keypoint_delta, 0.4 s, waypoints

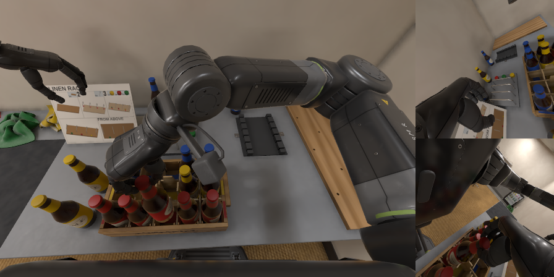R -124 305 125, -9 100 1, -92 -8 -37, 19, tips 15 31 124, 21 66 125, 4 64 126, -13 59 121, -28 61 110. L -377 280 370, 7 100 5, -82 9 -57, 40, tips 15 -19 125, 21 -74 125, 4 -74 126, -13 -75 122, -28 -76 110. Base. Head 0 52. Camera 1424, 0 79 61, 100 0 0

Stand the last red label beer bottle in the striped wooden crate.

R500510500487498495514500506t500515495i499494498m500491496r500500500l500500500 L500500500496500498504500503t500500500m500500500r500500500l500501500 B500500500 E499500
